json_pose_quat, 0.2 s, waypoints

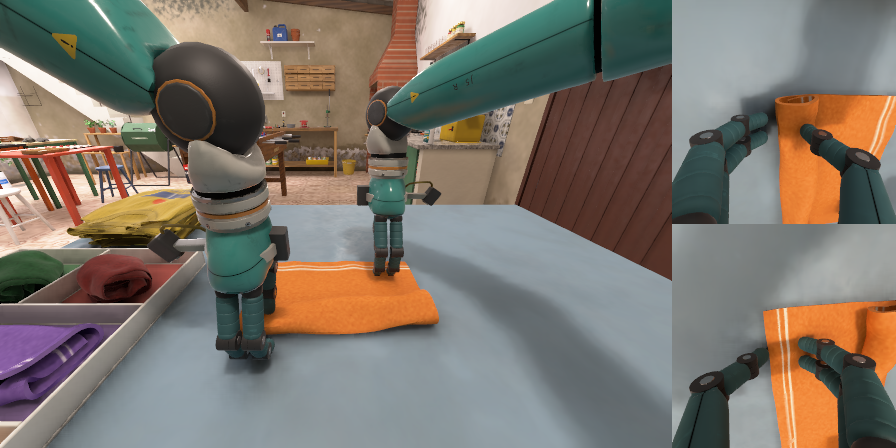R 560 -81 19, -8 -1 -100, -100 1 8, 32, tips 0 -25 145, 12 23 146, -12 24 146. L 416 88 24, 12 1 -99, 99 -1 12, 35, tips 0 27 145, 12 -26 146, -12 -26 146. Base. Head 0 24. Camera 200 0 250, 91 0 -41, 0 -100 0
{"right": {"position": [0.560, -0.081, 0.019], "rotation": [0.032, 0.703, -0.710, -0.027], "gripper": 0.032, "thumb": [0.000, -0.025, 0.145], "index": [0.012, 0.023, 0.146], "middle": [-0.012, 0.024, 0.146]}, "left": {"position": [0.416, 0.088, 0.024], "rotation": [0.042, 0.708, 0.704, 0.046], "gripper": 0.035, "thumb": [0.000, 0.027, 0.145], "index": [0.012, -0.026, 0.146], "middle": [-0.012, -0.026, 0.146]}, "base": [0.000, 0.000, 0.000], "head": [0.000, 0.422]}

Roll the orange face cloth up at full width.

{"right": {"position": [0.561, -0.081, 0.018], "rotation": [0.032, 0.703, -0.710, -0.026], "gripper": 0.031, "thumb": [0.000, -0.025, 0.146], "middle": [-0.012, 0.023, 0.146]}, "left": {"position": [0.416, 0.088, 0.023], "rotation": [0.042, 0.707, 0.704, 0.046], "gripper": 0.036, "index": [0.012, -0.026, 0.147], "middle": [-0.012, -0.026, 0.147]}}
